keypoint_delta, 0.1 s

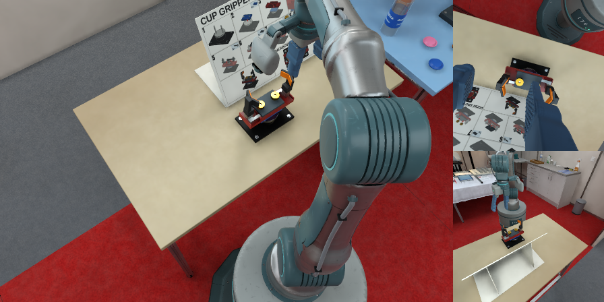R 169 700 577, 0 100 -1, -82 0 -57, 70. Base. Camera 991, 0 89 45, 100 0 0

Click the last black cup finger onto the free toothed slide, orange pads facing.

done
